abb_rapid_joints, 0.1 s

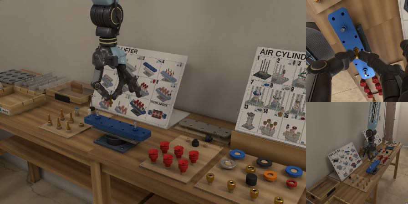R joints -4 64 -1 108 6 7 28, 628 32 955, 0 0 -100, 87 -50 0, 3, tips 0 -15 175, 30 95 176, 0 11 178, -30 95 176. Torso joints 867. Base. Camera -279 -722 1381, 79 50 -36, 53 -85 -1
MoveAbsJ [-3.6,64.4,-0.6,108.3,5.6,7.4,27.8], vmax, fine, tool0;
g_MoveTo 3.0;
Set_thumb [0.0,-15.1,175.3];
Set_index [30.3,95.2,175.7];
Set_middle [0.0,11.2,177.7];
Set_ring [-30.3,95.4,175.7];
Set_torso [867.3];
Set_base [0.0,0.0,0.0];

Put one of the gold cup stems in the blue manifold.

MoveAbsJ [0.0,64.5,-0.5,108.5,4.2,7.2,25.7], vmax, fine, tool0;
g_MoveTo 0.0;
Set_thumb [0.0,-8.6,172.6];
Set_index [30.3,95.7,175.6];
Set_middle [0.0,0.6,172.8];
Set_ring [-30.3,94.6,176.7];
